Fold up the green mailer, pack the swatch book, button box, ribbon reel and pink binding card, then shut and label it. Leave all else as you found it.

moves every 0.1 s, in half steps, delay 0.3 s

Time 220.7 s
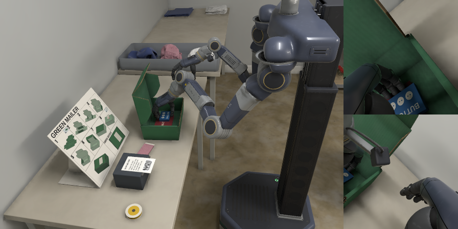C535 R502673581474596500404474495096t515491624i521601626m504603626r487604621l472603603e594686575 L475700540500600500599500489060t514492625i521417626m504417625r487417622l473418609e532672467

hold
L499476496t501500500
L497434495r501500500
L503408491
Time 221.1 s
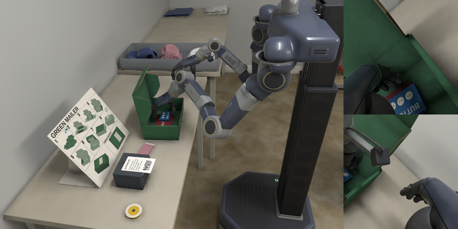C535 R502673581474596500404474495096t515491624i521601626m504603626r487604621l472603603e594686575 L475700540500600500599500489084t514503625i521404626m504404625r487403622l472404607e532672467

L518408483
L536428468e488490492
L554452446
L556472428
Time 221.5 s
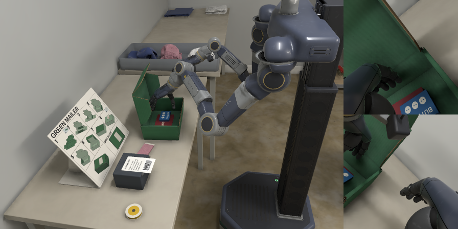C535 R502673581474596500404474495096t515491624i521601626m504603626r487604621l472603603e594686575 L477681537499600500599501488084t515503625i521404626m504404625r488403622l472404607e528668469

L544486413
L530492405
L517492400
L512492396e543524449
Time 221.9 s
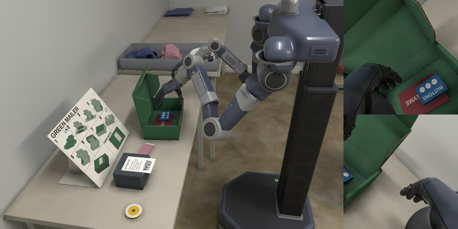C535 R502673581474596500404474495096t515491624i521601626m504603626r487604621l472603603e594686575 L487676523499600500599501489084t515503625i521404626m504404625r488403622l472404607e533673461

L512494394e546522452
L505494396498498499500e547518461
L493492401e537512470
L483490401500496500500e524506472
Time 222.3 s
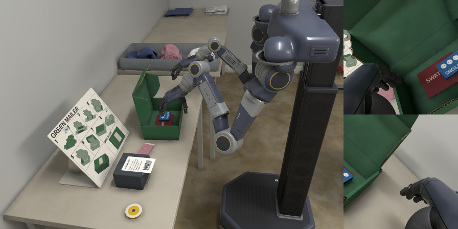C535 R502673581474596500404474495096t515491624i521601626m504603626r487604621l472603603e594686575 L490674500499600500599501488084t515503625i521404626m504404625r488403622l472404607e543679450

L470490401500494500500e511500472
L461488402498494499500
L459484404498494499500
L458482406500494500500
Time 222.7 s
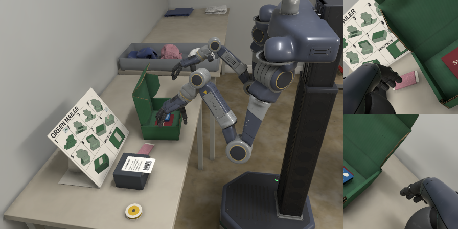C535 R502673581474596500404474495096t515491624i521601626m504603626r487604621l472603603e594686575 L484672475499600500600501492084t515503625i521404626m504404625r488403622l472404607e550681443

L459484408500494500500
L460490411499492502500
L461498409499492502500
L461508409500494500500e498486470
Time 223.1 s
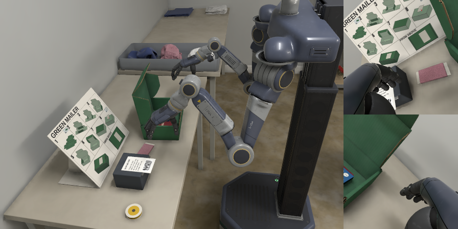C535 R502673581474596500404474495096t515491624i521601626m504603626r487604621l472603603e594686575 L476669457500600500600500496084t515503625i521404626m504404625r488403622l472404607e547678437

L460518411500494500500
L459522410499494502500
L459526410499494502500
R502500501 L457528408499494502500
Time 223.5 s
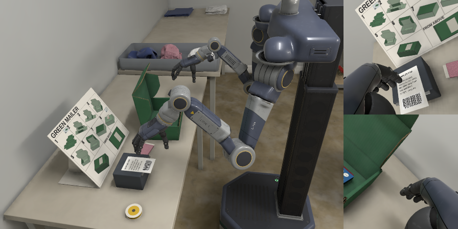C535 R502673580474596500404474495096t515491624i521601626m504603626r487604621l472603603e594686575 L465672434500600500600500501084t515503625i521404626m504404625r488403622l472404607e546675430

L457530409499494502500
L459532410497492501500
L459532410497494501500
L470524431499496502500
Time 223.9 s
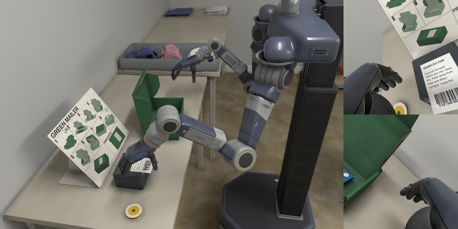C535 R502673580474596500404474495096t515491624i521601626m504603626r487604621l472603603e594686575 L457677415500600501600500505084t515503625i521404626m504404625r488403622l472404607e544671426

L489510469
L499500496
hold
hold
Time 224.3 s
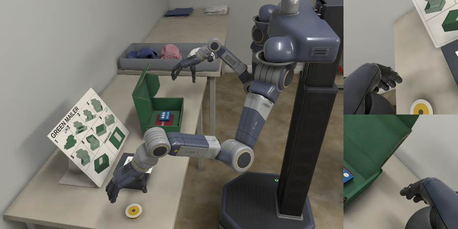C535 R502673580474596500404474495096t515491624i521601626m504603626r487604621l472603603e594686575 L450683401500600501600500508084t515503625i521404626m504404625r488403622l472404607e541667422

hold
hold
L501498504e502498494
hold
hold
